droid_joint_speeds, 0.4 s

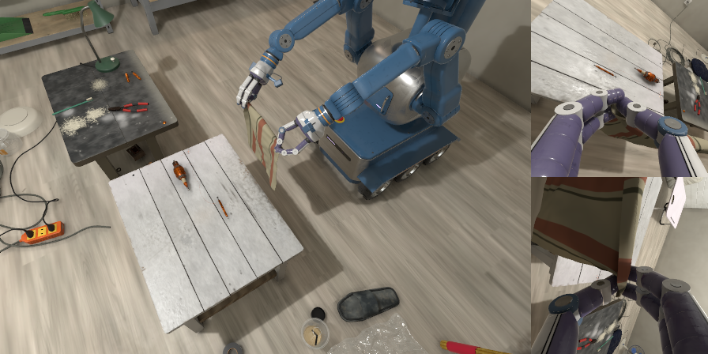R joints 159 -10 87 41 -23 -50, 715 -111 574, 76 21 -62, 53 34 77, 0, tips 0 -5 143, 12 8 145, -12 7 145. L joints 159 -9 87 41 -22 87, 716 119 574, 76 -21 -61, 14 -88 46, 0, tips 0 5 144, 12 -3 145, -12 -7 147. Torso joints 53. Camera 1062 589 1266, -30 -48 -83, -85 52 1

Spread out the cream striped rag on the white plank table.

[-0.17, -0.05, 0.10, 0.07, 0.09, -0.05, 1.00, 0.000, 0.000, 0.000, 0.000, 0.000, 0.000, 0.000, 0.000, 0.000, -0.16, -0.04, 0.11, 0.13, 0.10, -0.17, 1.00, 0.000, 0.000, 0.000, 0.000, 0.000, 0.000, 0.000, 0.000, 0.000, 0.000]
